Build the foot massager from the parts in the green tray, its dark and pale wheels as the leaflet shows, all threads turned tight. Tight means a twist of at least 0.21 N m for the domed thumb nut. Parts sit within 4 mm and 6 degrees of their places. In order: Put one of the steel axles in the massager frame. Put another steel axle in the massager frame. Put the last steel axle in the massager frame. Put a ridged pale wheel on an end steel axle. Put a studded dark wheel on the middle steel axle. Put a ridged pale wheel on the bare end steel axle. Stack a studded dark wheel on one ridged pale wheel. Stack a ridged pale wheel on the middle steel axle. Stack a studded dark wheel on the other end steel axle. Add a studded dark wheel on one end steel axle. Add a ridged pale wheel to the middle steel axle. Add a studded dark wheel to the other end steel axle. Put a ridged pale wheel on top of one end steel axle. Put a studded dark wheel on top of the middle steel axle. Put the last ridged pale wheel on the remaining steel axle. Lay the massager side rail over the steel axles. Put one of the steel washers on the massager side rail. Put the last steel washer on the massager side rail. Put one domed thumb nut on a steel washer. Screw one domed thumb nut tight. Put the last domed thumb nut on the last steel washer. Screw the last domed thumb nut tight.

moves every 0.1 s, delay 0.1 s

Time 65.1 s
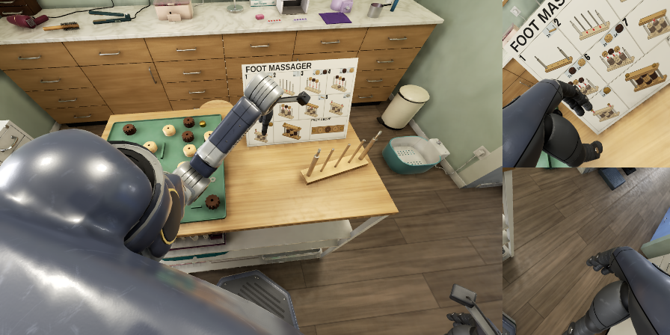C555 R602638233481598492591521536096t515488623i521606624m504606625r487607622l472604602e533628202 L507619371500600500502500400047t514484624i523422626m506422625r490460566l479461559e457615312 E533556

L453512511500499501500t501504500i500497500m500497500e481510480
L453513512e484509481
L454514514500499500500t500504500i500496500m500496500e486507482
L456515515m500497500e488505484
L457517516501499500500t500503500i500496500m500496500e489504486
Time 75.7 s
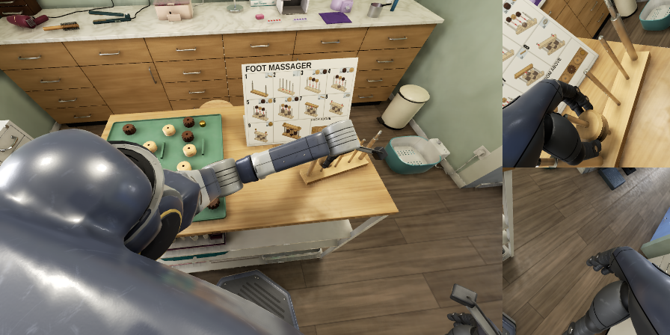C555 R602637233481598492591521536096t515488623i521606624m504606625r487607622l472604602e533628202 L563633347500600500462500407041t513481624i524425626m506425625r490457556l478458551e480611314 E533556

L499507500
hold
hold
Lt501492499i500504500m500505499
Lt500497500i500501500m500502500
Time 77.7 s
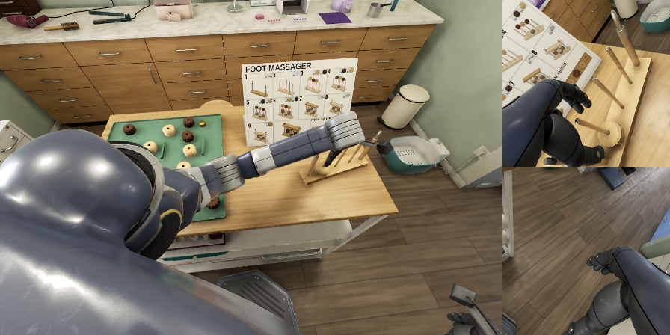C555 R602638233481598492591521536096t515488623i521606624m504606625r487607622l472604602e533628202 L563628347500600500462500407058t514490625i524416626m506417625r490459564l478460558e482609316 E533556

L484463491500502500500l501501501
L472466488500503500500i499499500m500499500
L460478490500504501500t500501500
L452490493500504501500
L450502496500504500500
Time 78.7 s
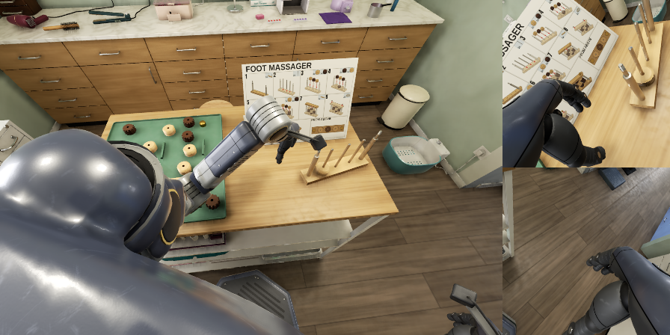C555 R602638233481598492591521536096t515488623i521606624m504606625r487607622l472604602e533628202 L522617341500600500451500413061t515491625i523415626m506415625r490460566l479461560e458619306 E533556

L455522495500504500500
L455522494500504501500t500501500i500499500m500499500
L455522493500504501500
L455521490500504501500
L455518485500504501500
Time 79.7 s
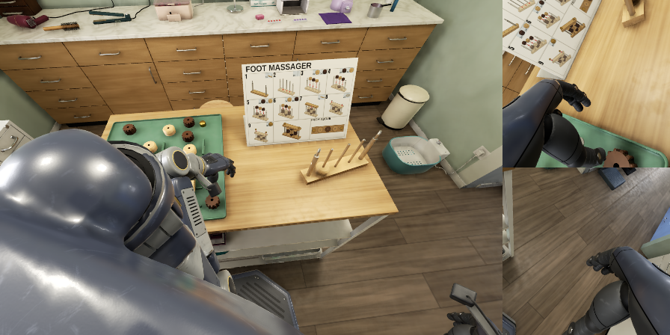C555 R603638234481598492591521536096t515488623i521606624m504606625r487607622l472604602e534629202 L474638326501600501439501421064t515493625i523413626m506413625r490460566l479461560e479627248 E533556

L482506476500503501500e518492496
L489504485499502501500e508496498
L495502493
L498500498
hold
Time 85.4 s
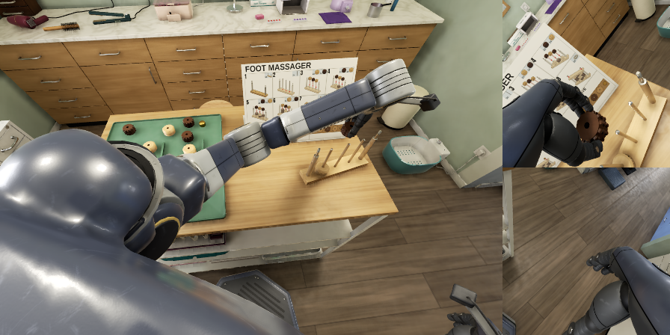C555 R602638233481598492591521536096t515488623i521606624m504606625r487607622l472604602e533628202 L575605356500600500473500404041t516482624i524426625m506426625r489458556l478458551e497589324 E533556

hold
L499500499500500500500
hold
hold
L501503496
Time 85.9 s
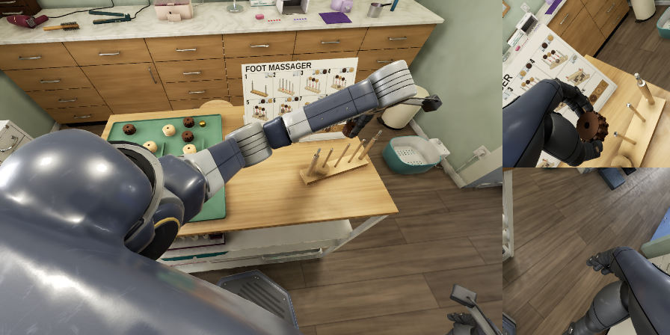C555 R602638233481598492591521536096t515488623i521606624m504606625r487607622l472604602e533628202 L576606356500600500473500404041t515482624i524426625m506426625r489458556l478458551e498589324 E533556

L503509493
L505513492
L505514492
L503513494
L501510497
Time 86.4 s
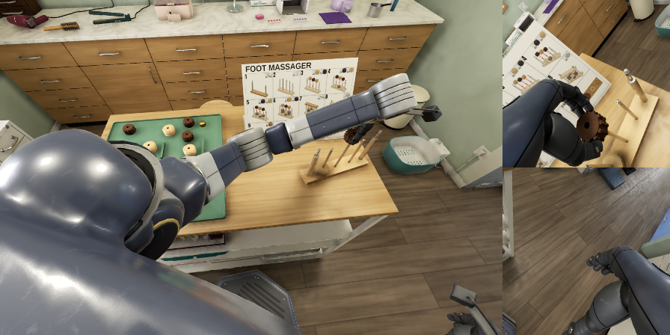C555 R602638233481598492591521536096t515488623i521606624m504606625r487607622l472604602e533628202 L578610353500600500473500404041t516482624i524426625m506426625r489458556l478458551e499592322 E533556

L500509498
L499510499
L498515499
L497520499
L497525499
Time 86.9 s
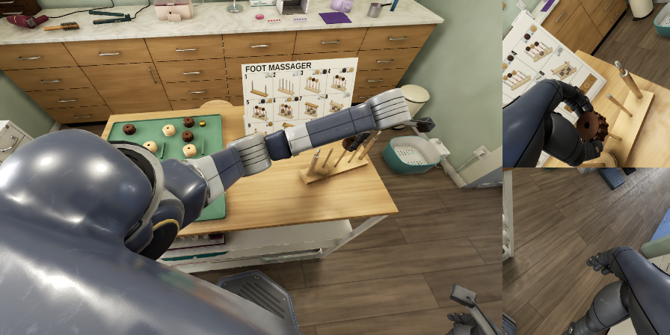C555 R602638233481598492591521536096t515488623i521606624m504606625r487607622l472604602e533628202 L578618352500600500473500404041t516482624i524426625m506426625r489458556l478458551e498595320 E533556

L497528499e493510496
L498529499e493509496
L498527500
L499522500
L499515499
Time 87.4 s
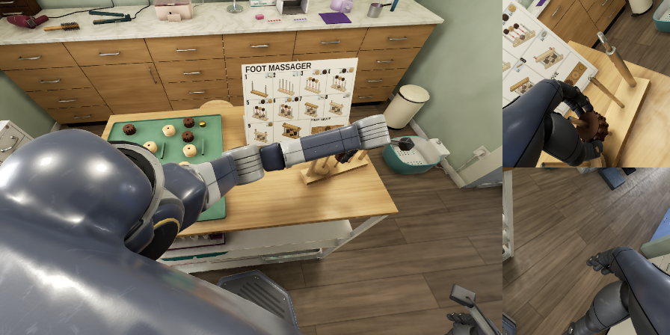C555 R602638233481598492591521536096t515488623i521606624m504606625r487607622l472604602e533628202 L578634352500600500473500404041t516482624i524426625m506426625r489458556l478458551e494601317 E533556

L499507499
hold
hold
hold
Lt500494499i499503499m500503499
Lt501500500i500501500m500501500
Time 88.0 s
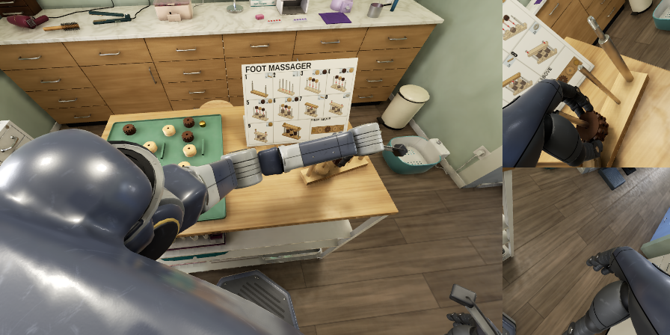C555 R602638233481598492591521536096t515488623i521606624m504606625r487607622l472604602e533628202 L578638352500600500473500404041t516482624i524426625m506426625r489458556l478458551e493603316 E533556

Lt500501500i500498500m500498500
Lt500502500i500497500m500497500
Lt500503500i500496500m500496500
Lt500507500i500492500m500492500r500501502l500501501
Lt500505500r501503503l501503503
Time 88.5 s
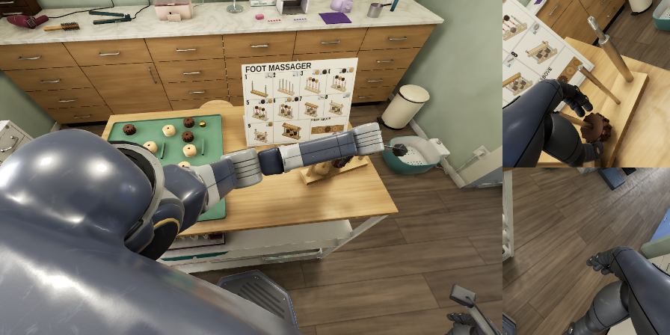C555 R602638233481598492591521536096t515488623i521606624m504606625r487607622l472604602e533628202 L578638352500600500473500404047t516485624i524423625m506423625r489458556l478458551e493603316 E533556

Li500496500r500502506l500501504
Lt499500500r500501504l500501503
Lr500500503l500499504
L499496499r500500502l501501504
L499489499r500500502l501501504
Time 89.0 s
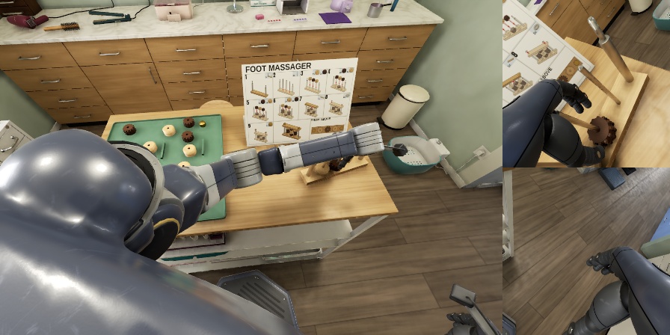C555 R602638233481598492591521536096t515488623i521606624m504606625r487607622l472604602e533628202 L578638352500600500473500404058t515490624i524417625m506417625r490460562l478460555e493603316 E533556

L499479499r500500502
L499469499r500500502
L497463500t500501500i500499500r500500502
L492462502e502485511
L481465506m500499500
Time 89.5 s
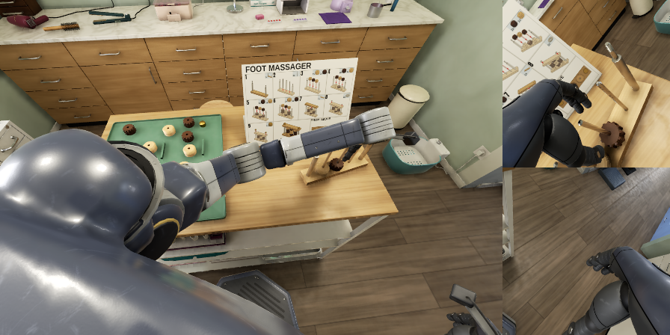C555 R602638233481598492591521536096t515488623i521606624m504606625r487607622l472604602e533628202 L578627352500600500473500404058t515490624i524417625m506417625r490460565l479461559e495599318 E533556

L466471510
L454479513
L449488513
L448494511i500499500e463513504
L448499509e462514500
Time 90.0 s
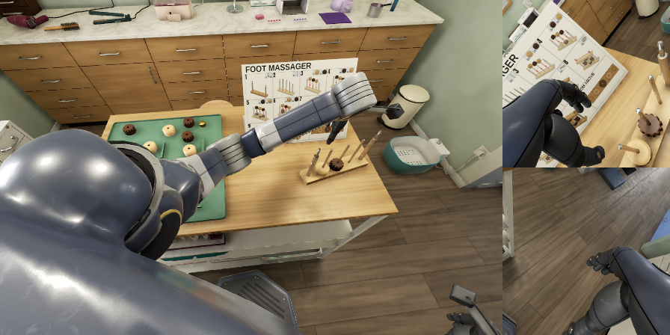C555 R602638233481598492591521536096t515488623i521606624m504606625r487607622l472604602e533628202 L558611358500600501473501404059t515490624i524416625m506416625r490460565l479461559e483600324 E533556

L447503508t500501500m500499500e462516494
L448506506e463518489
L448509505500499501500e464518485
L448510505
L448510505t500501500i500499500
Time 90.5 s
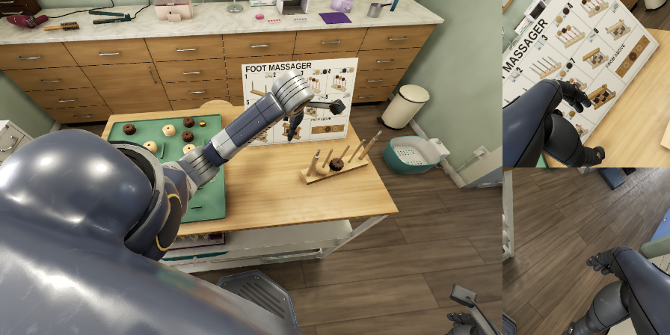C555 R602638233481598492591521536096t515488623i521606624m504606625r487607622l472604602e533628202 L529613362500600501474501404061t515491624i524415625m506415625r490460565l479461559e462609319 E533556

L448511505
L449511505m500499500
L449511505e476513472
L448511504
L449512504
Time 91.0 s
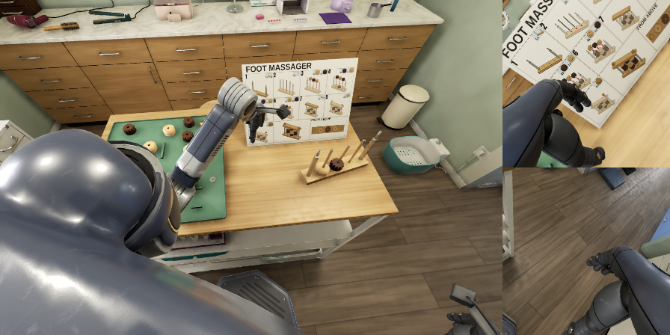C555 R602638233481598492591521536096t515488623i521606624m504606625r487607622l472604602e533628202 L500620365500600501474501403062t515492624i524414625m506414625r490460565l479461559e446619304 E533556

L449512504t500501500i500499500m500499500
L449512504
L449513504
L449514504
L449514504500499500500t500501500e493502484
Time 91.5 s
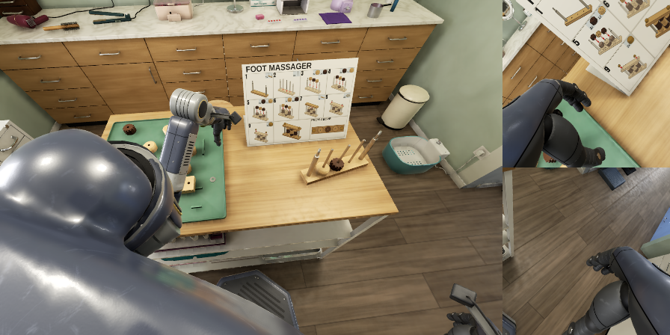C555 R603638233481598492591521536096t515488623i521606624m504606625r487607622l472604602e534628202 L472627368500600500474500403063t515492624i524414625m507414625r490460565l479461559e441624288 E533556

L450516504
L453518503i500499500m500499500
L458519503
L466517502
L478512501
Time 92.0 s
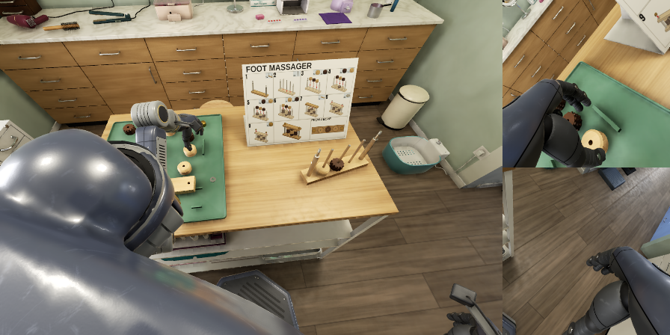C555 R603638233481598492591521536096t515488623i521606624m504606625r487607622l472604602e534629202 L445637371500600500475500403065t515493624i524413625m507413625r490460565l479461559e439625281 E533556

L489506500
L496502499
hold
hold
hold
hold
